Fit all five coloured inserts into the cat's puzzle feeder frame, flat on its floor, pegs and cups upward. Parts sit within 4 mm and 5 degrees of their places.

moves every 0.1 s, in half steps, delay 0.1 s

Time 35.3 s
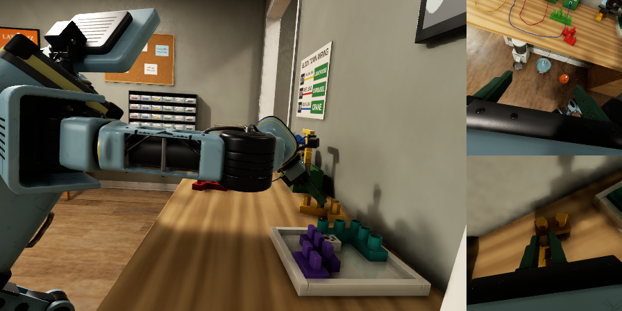C509 R562557437568571484477500403019e504521372 L378504514572569506508500400110e290517545

R500448500
R498448500
R498458500
R500474500
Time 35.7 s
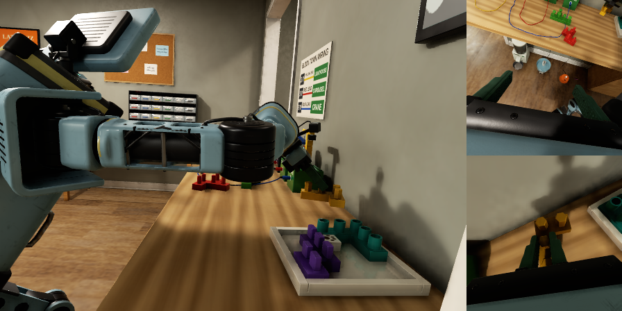C509 R562548437568571484477500403019e504518372 L377505514572569506508500400110e290516545

hold
hold
hold
R498490496500492500500
R496480490500484500500
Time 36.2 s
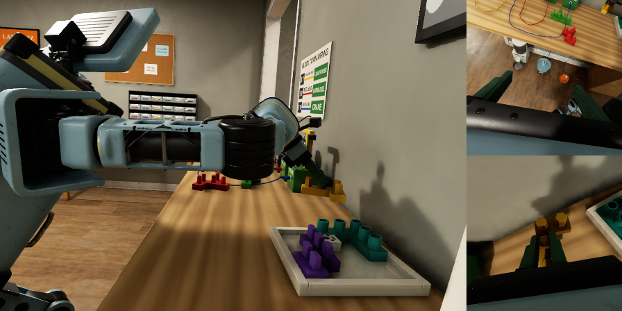C509 R562546437568571484478500403019e504516371 L377505514572569506508500400110e290516545

R491476480500476500500
R485480471500470500500
R481484465500466500500
R479488463500464500500
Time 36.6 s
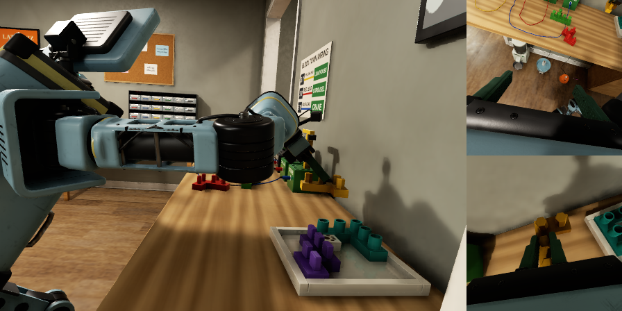C509 R559541432570571498497500400019e501516358 L377504514572569506508500400110e290516545

R479490463500462500500
R481492465500464500500
R481494467500464500500
R479494467500464502500
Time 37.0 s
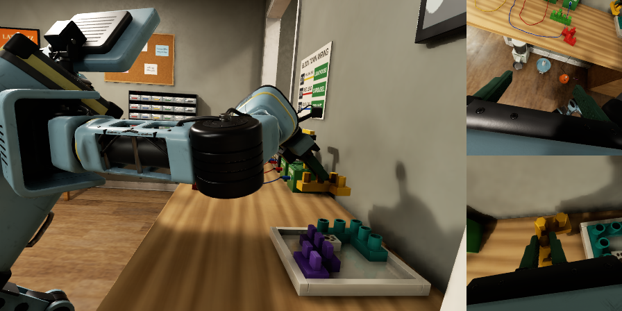C509 R555539426569571515521500402019e495517345 L377504514572569506508500400110e290516545

R477496467500464502500
R479496467500464500500
R481496467500462500500
R481496467500462500500
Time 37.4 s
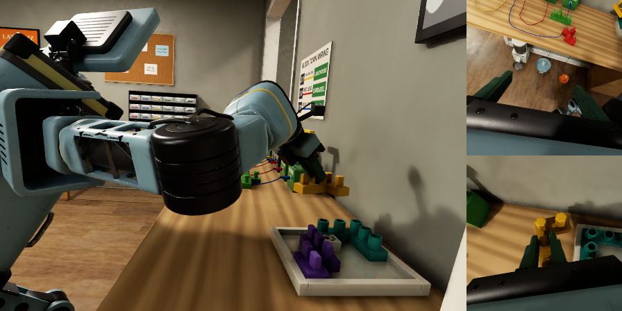C509 R551538419562571532547500411019e487517332 L377504514572569506508500400110e290516545

R479498467502464500500
R479500467500464500500
R479498467500464500500e467510467
R479496467500464500500
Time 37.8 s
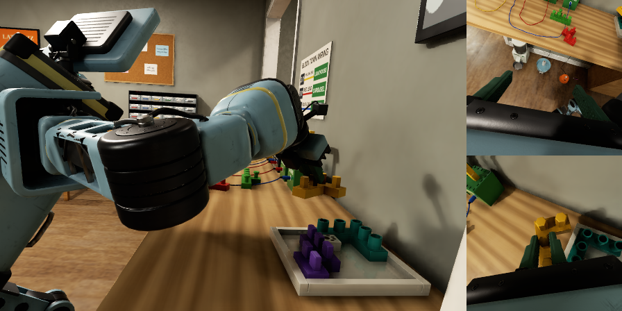C509 R546538411551571548569500428019e478518322 L377504514572569506508500400110e290516545

R477496465500464500500
R477498465500462500500
R477500465500462500500
R479502465500464502500
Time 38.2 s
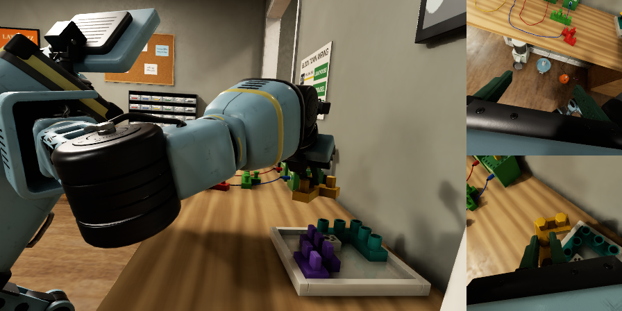C509 R542537404536571560586500449019e471520317 L377504514572569506508500400110e290517546

R477502463500464500500
R475504461500462500500
R476504459500462500500e492510494
R476506459500464500500e494512496
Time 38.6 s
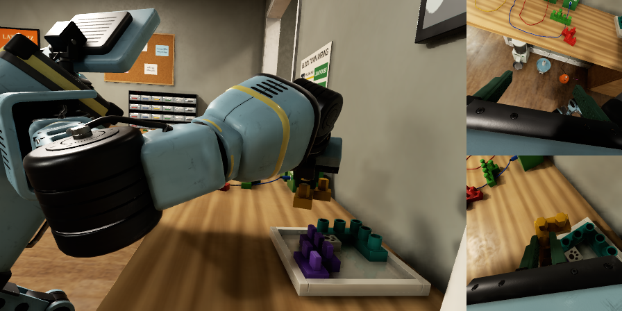C509 R536538395515571569597501478019e467521314 L377504514572569506508500400110e290517546

R475510461500466500500
R475516463498468500500
R483522473498474500500
R491530484500480500500
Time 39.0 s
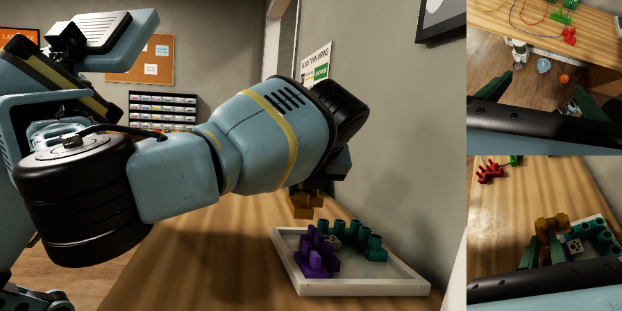C509 R531540387500571570600500500019e466522313 L377504514572569506508500400110e290517546

R496536494
R500540498500496500500
R500536500
R500528500
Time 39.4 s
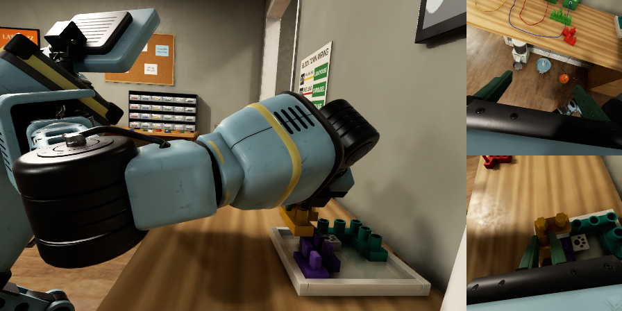C509 R530548385493571570600500510019e466522313 L377504514572569506508500400110e290517546

R500516498
hold
R500500500
hold
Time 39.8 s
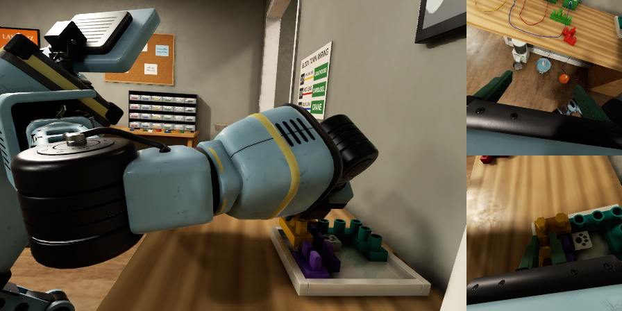C509 R530551385493571570600500509019e465522313 L377504514572569506508500400110e290517546

R500502500
R500514500
R500526500
R498526500
R498520500
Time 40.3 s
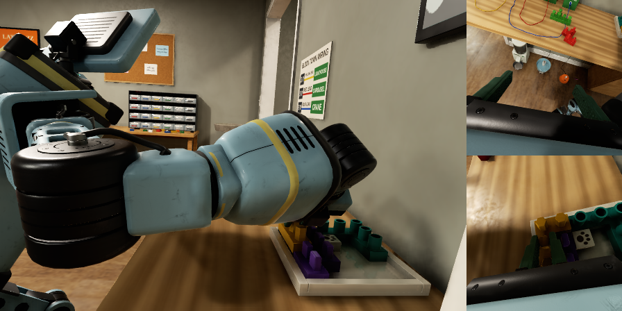C509 R530556385493571570600500509019e465522312 L378504514572569506508500400110e290517546

R498516500e500506498
R500514502e500506498
Re502504500
R500506500
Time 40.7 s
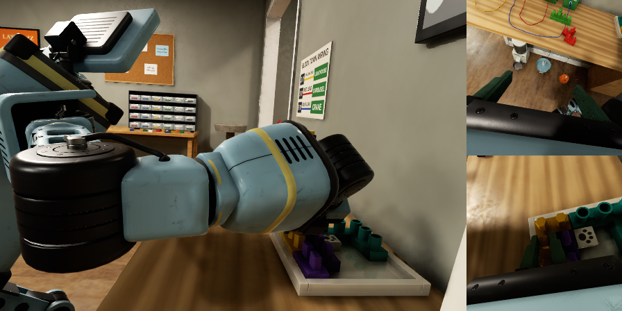C509 R530558385494571570600500509019e465523312 L377504514572569506508500400110e291517546

hold
hold
R500506500498500500515
R500506500498500500512
hold
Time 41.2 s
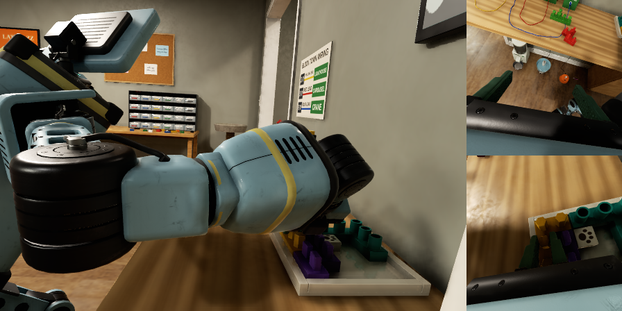C509 R530558385494571570600500509028e465523312 L377505514572569506508500400110e291517546

hold
hold
hold
R500480502
R500460506
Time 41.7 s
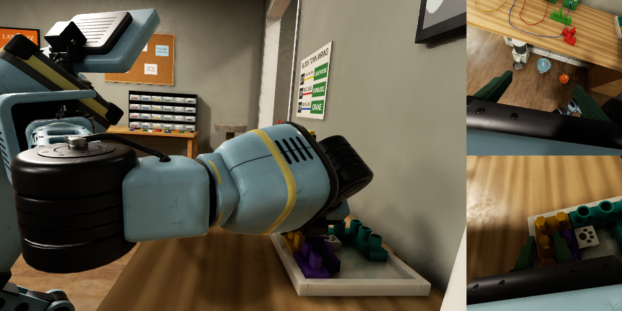C509 R530558385493572570600500509031e465523312 L377504514572569506508500400110e291517546

R495448516500508500500
R491448530500518500518
R482456549502528500500
R475468569502534500532e490500494
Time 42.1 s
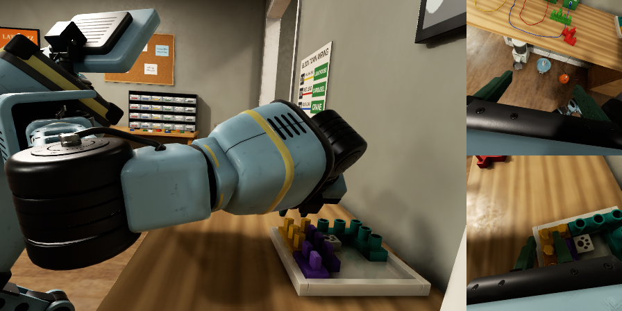C509 R529549389498572570600500503034e464522312 L378504514572569506508500400110e291517546

R473478577500536500500e498502498
R473484577500536500500
R475490575500536500500
R475494573500536502500
